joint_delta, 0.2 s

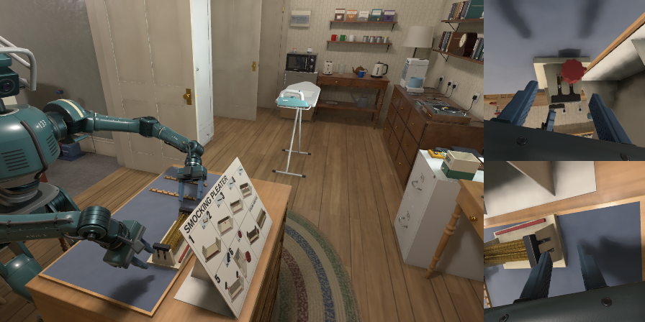R joints 87 29 -91 60 106 -62 -155, 643 -130 936, 22 43 -87, 9 -90 -42, 34. L joints 72 45 -77 67 -55 57 -86, 610 187 930, 24 -74 -62, 96 10 26, 69. Torso joints 380. Base. Camera 1064 -587 1534, -27 85 -45, 95 32 2

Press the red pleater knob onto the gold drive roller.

R523533489550509495516514 L508533499554495496528504 T502 B500500500
